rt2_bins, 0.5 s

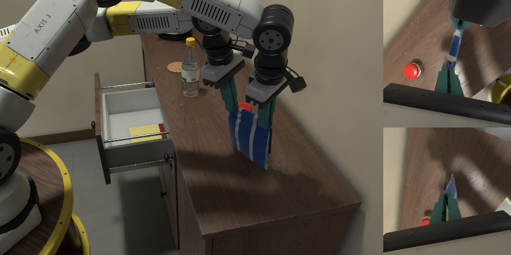R 600 -495 390, 21 2 -98, -96 20 -20, 7. L 624 -389 389, 18 -19 -97, -95 21 -22, 3. Camera -87 -698 884, 68 42 -60, 52 -85 0

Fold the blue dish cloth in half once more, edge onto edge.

0 135 127 134 127 124 126 243 136 127 134 127 124 127 255
